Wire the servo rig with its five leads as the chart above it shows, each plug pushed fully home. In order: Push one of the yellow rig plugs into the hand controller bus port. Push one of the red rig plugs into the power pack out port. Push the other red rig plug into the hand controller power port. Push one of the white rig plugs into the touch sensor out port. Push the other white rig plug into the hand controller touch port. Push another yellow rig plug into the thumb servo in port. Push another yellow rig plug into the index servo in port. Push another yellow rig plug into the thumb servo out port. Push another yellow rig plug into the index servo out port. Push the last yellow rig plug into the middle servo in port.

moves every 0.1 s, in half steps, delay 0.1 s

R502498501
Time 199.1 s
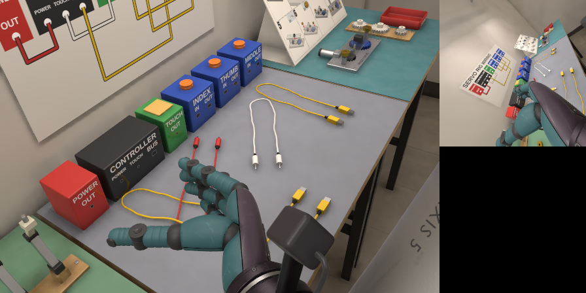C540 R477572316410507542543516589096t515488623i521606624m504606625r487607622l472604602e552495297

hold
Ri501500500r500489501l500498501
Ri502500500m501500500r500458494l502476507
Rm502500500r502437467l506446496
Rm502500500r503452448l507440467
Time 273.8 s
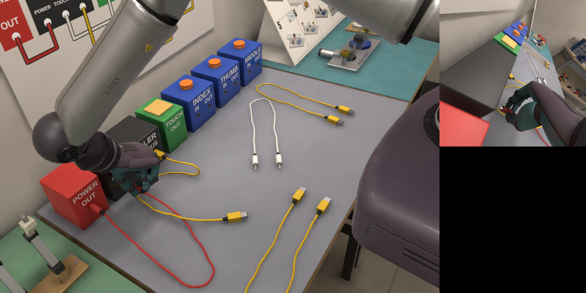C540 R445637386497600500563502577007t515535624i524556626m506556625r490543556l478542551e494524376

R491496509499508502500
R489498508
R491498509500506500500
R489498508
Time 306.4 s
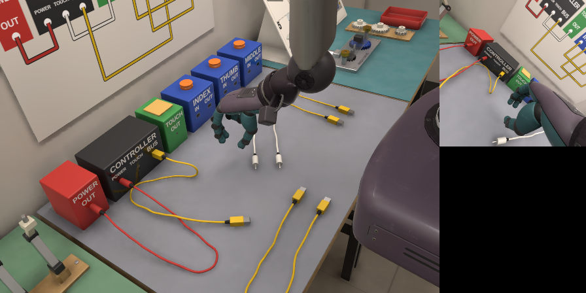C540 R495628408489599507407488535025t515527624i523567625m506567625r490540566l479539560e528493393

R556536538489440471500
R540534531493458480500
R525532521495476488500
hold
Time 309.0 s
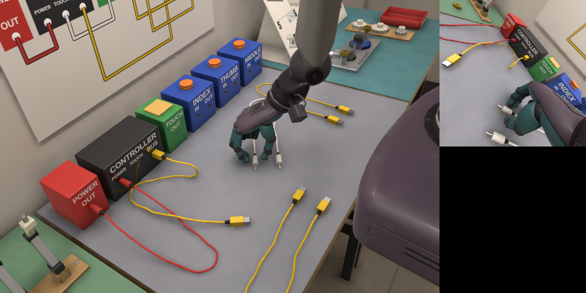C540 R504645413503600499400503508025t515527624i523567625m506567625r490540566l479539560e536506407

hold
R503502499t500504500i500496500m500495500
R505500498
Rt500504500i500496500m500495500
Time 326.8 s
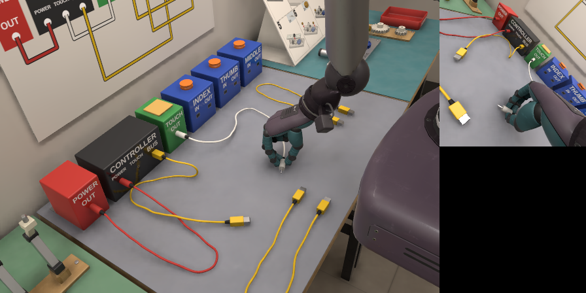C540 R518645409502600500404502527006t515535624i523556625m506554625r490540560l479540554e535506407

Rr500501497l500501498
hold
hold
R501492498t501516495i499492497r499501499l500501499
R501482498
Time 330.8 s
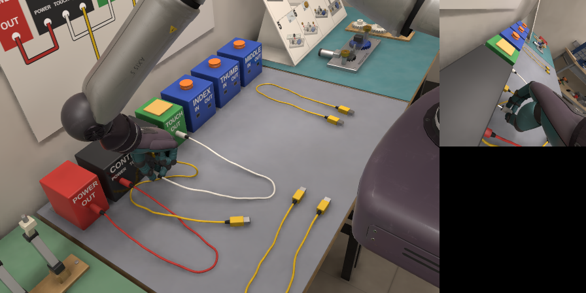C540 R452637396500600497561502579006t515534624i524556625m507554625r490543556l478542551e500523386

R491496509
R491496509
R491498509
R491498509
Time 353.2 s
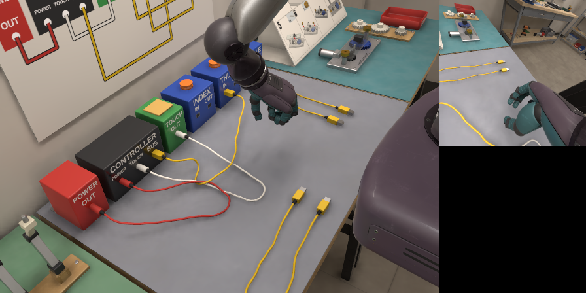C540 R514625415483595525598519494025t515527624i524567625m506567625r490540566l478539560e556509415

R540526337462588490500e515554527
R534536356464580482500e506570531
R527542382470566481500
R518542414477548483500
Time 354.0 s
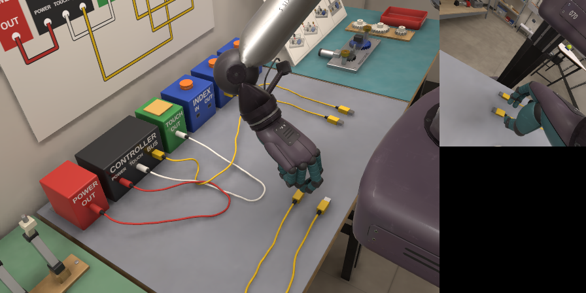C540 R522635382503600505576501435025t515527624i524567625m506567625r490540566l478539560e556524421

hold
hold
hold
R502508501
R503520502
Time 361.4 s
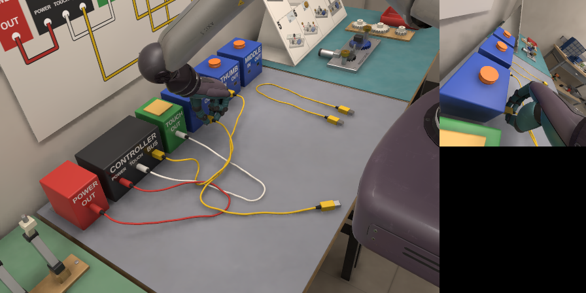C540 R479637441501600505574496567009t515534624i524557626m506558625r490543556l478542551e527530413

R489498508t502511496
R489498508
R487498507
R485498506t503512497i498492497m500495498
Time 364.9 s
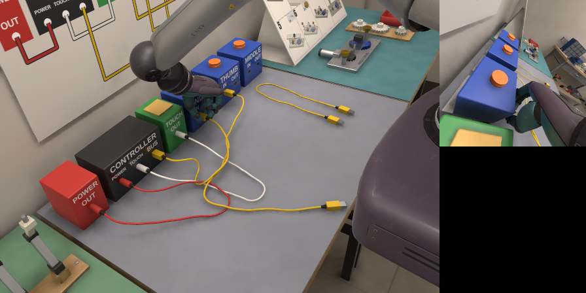C540 R475636443501600505573496568018t515531624i524563626m506564625r490541563l479540557e524532412

Rt500495500i499504500m500503500r500500502l500499503
Rt500499500i499501500r500500502
hold
R503496499r500499501
R503494499r500499501
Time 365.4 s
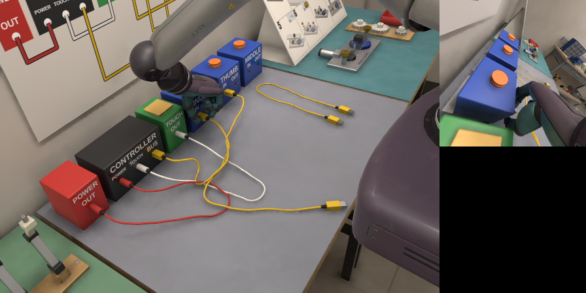C540 R475636443501600505573496568025t515527624i524567626m506567625r490541565l478539560e524532412

R506486497
R511476492
R525462484502502501500
R538450473501506503500
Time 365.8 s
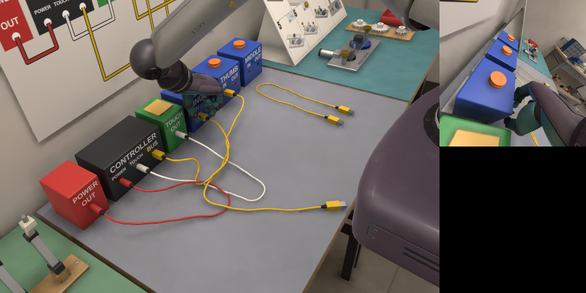C540 R475634443501600505573496568025t515527624i524567626m506567625r490540566l478539560e526529412

R555446459503514506500
R568448444506526510500
R576460433511544517500
R582474422515562527500
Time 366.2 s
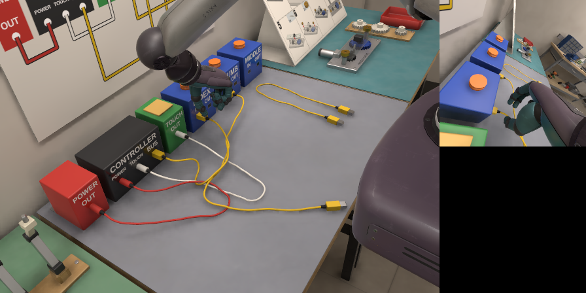C540 R483627437498600507579497562025t515527624i524567626m506567625r490540566l478539560e533519412

R583486416514578533500
R585494410513588539500
R583498409505594540500
R584500407499596538500e583476516
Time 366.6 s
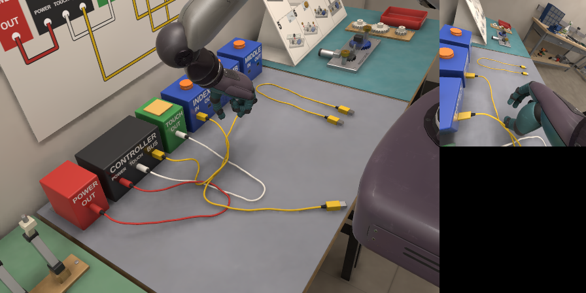C540 R495624424486597518596509527025t515527624i524567626m506567625r490540566l478539560e541512413

R584500407490598534500
R585500405483600527500
R583500404477602524500
R583500404473602519500
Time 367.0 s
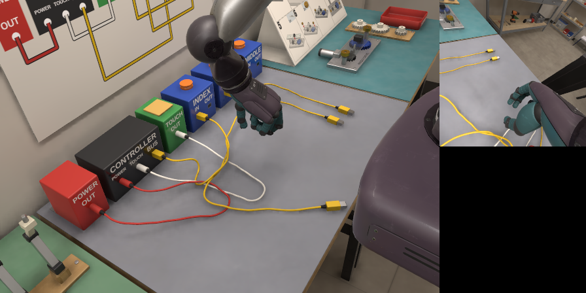C540 R507624410479595524594526476025t515527624i524567626m506567625r490540566l478539560e555509415

R580502405472602517500
R579504407470602513500
R577510408468602505500
R575516411464600498500e613528506
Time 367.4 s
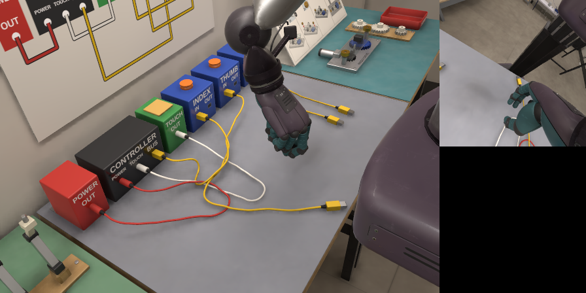C540 R520625396483596521565527429025t515527624i524567626m506567625r490540566l478539560e572508416

R573522415465598492500e605538506
R567528421466594488500e598542504
R560534430471582486500
R548538442477566487500
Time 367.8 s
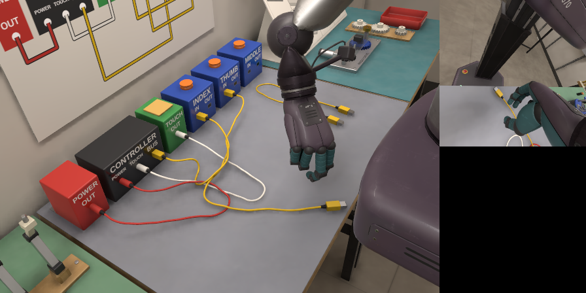C540 R531629383495599509521510403025t515527624i524567626m506567625r490540566l478539560e587514417

R533536457485548489500
R520534472490530492500
R511526485
hold
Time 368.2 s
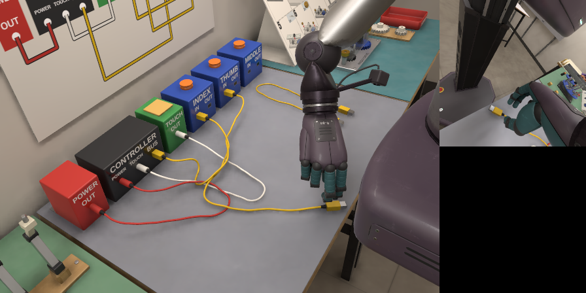C540 R536634376502600501496501400025t515527624i524567626m506567625r490540566l478539560e591519418

hold
hold
hold
R504508500500502500500
R505518503
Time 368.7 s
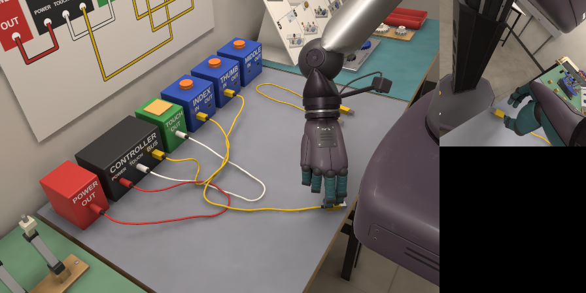C540 R537636376502600500495500400025t515527624i524567626m506567625r490540566l478539560e591520418

R507532504
R504542505500502500500
R503544502
R502540501
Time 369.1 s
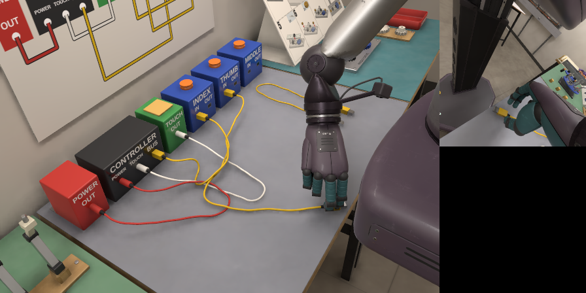C540 R537641376502600500493500400025t515527624i524567626m506567625r490540566l478539560e590524420

R503528499
R501518498
hold
hold
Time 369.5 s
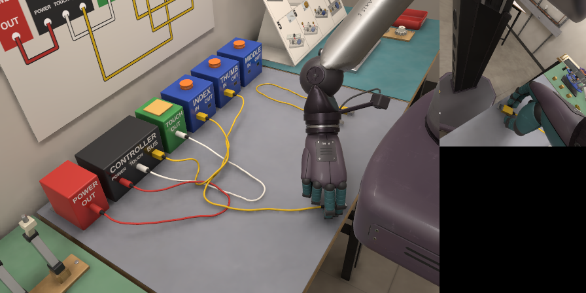C540 R538645377503600500493500400025t515527624i524567626m506567625r490540566l478539560e589527421

hold
Rt500505500i500494500m500495500
hold
Rt500505500i500494500m500495500
Rt500504500i500493499m500495500
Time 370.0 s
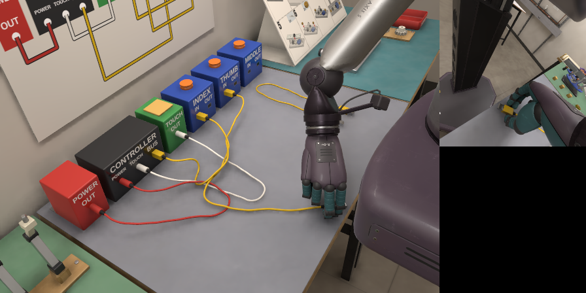C540 R538645376503600500493500400017t515531624i524563626m506563625r490540566l478539560e589527421

Rt500504500i500493499m500495500
Rt500502500i500494500m500499500
Rt500506498i499498499m500498499
Rt501512496i499495498m500496498r500500497l501500498
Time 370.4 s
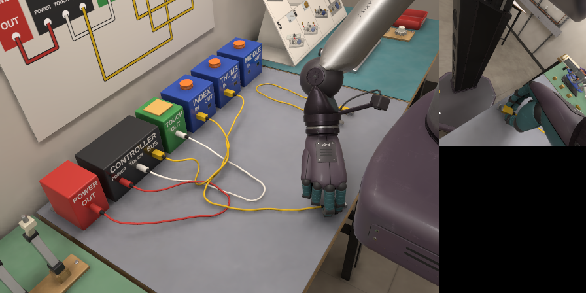C540 R538645376503600500493500400012t515532625i524558626m506560625r490540566l478539560e589527421

Rt502518493i498493496m499493496
Rt502516495i498492497r500500497l501500497
Rt502515495i498490497m500492497r500500497
Rl501500497
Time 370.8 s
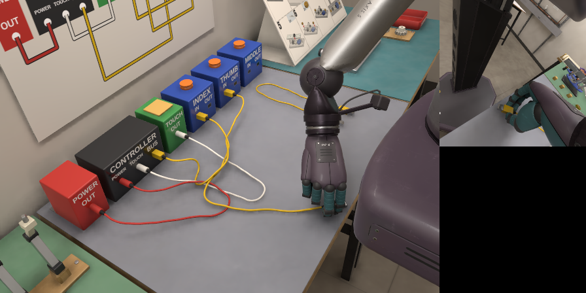C540 R538645377503600500493500400009t515535624i524559625m506559624r490540562l479539557e589527421

Rr500500497
hold
Rt502516495m499493497r500501497l500500498
hold
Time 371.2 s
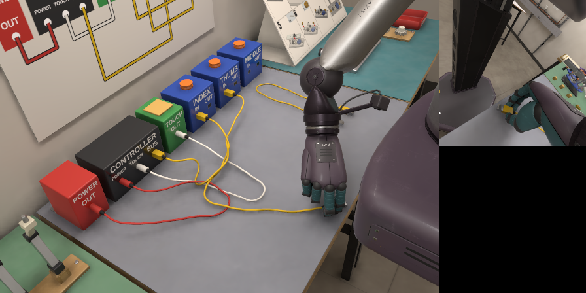C540 R538645376503600500493500400009t515535624i524558626m506558625r490540559l479539554e589527421

R500494500
R500484500r499501499l500501499
R500464500502498501500
R499446506503494502500t502510497i498493497m500495498r500501499l500501499
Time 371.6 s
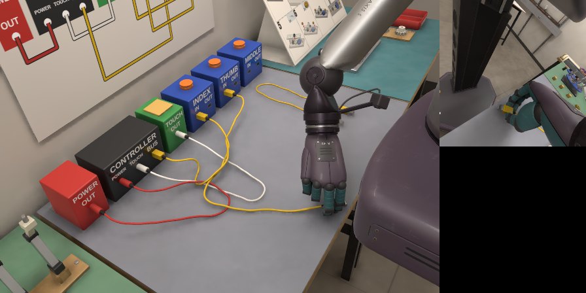C540 R537643377502600500493500400009t515535624i524558626m506558625r490541557l479540552e590525420

R495434522507482504500r500501499l500501499
R488430542512468507500r500501499
R480434569520446509500r500501499l500501499
R472442592526428510500
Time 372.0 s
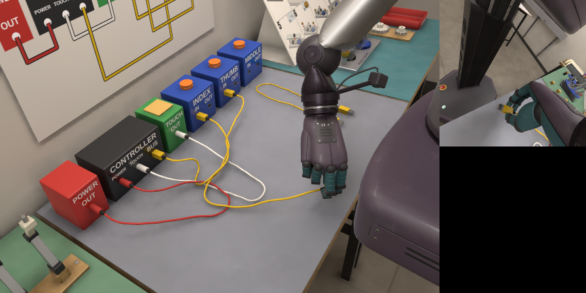C540 R536633382499600506507506400009t515534624i524559625m506558625r490542556l478541551e590516417

R464452613533412507500t502512496i499492497
R461460627537404504500t502513496i499491497m500494498
R457468634536398497500t502515495i498490497m500494497
R456476640534396492500t502516495m500493497
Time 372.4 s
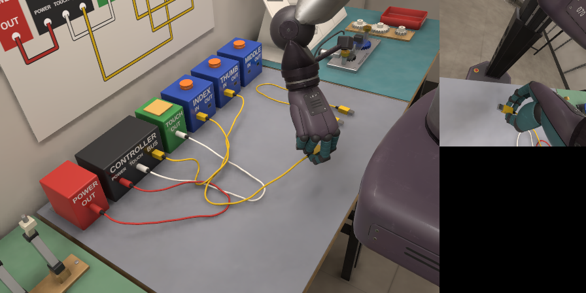C540 R530627401489597520551523417009t515535624i524558625m506558625r490543556l478541551e581509415

R454484644532396484500
R455490647529396477500i498490496
R452494647527396472500e408514506
R454498648525396468500
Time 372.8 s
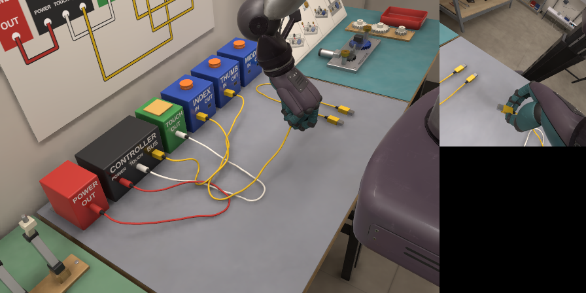C540 R523625424485595527588526461009t515535624i524558625m507558625r490543556l478541551e567508416

R454504648519396465500
R454508648512396463500
R454516648500398459500
R453522646491400458500
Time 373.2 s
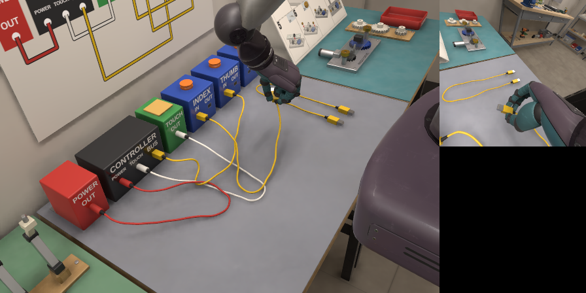C540 R516626447487596526598509515009t515535624i524558625m507558625r490543556l478541551e556512417

R454530639484404459500
R457536630481412464500
R463542608482428471500
R468544585486446481500
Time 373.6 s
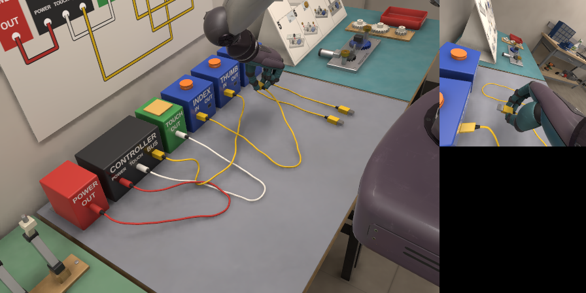C540 R509631467497599512581495558009t515535624i524558625m507558625r490543556l478541551e550520419

R476538555491464488500
R482532531
R491520516
Rt503514495i498492497m499495497
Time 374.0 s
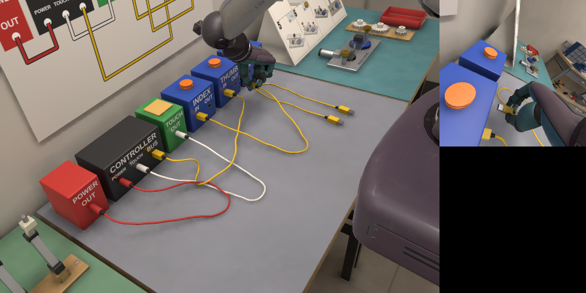C540 R506636474501600508571494570009t515535624i524558625m507558625r490543556l478541551e547527420

R499504502t502511496i498493497m499496498
hold
Rt502511497
hold
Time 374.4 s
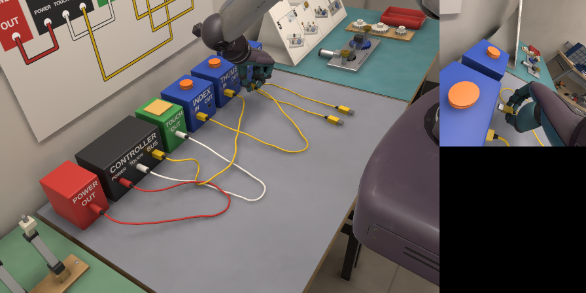C540 R506637474501600508571494571009t515534624i524559625m506558625r490543556l478541551e547527420

hold
hold
R497498501497500501500
R492498502
R489500503496498500500
